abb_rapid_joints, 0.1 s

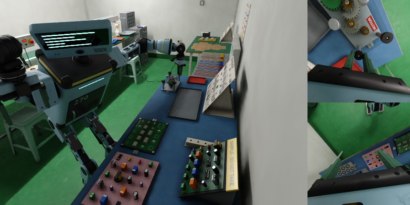R joints 29 123 32 104 130 -104 30, 379 -395 345, 0 0 -100, 0 100 0, 110. L joints 68 103 -46 71 -77 85 -151, 319 751 86, 0 0 -100, -84 54 0, 26. Torso joints 331. Base. Camera 1027 -575 682, -51 69 -51, 81 59 -2
T_ROB_R: MoveAbsJ [28.9,123.3,32.1,103.9,130.3,-104.4,30.0], vmax, fine, tool0;
T_ROB_R: g_MoveTo 110.0;
T_ROB_L: MoveAbsJ [68.5,102.7,-46.5,71.0,-77.2,84.7,-150.9], vmax, fine, tool0;
T_ROB_L: g_MoveTo 25.7;
Set_torso [330.6];
Set_base [0.0,0.0,0.0];

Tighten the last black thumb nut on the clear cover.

T_ROB_L: MoveAbsJ [68.5,102.7,-46.5,71.0,-77.2,84.7,-151.5], vmax, fine, tool0;
T_ROB_L: g_MoveTo 15.8;
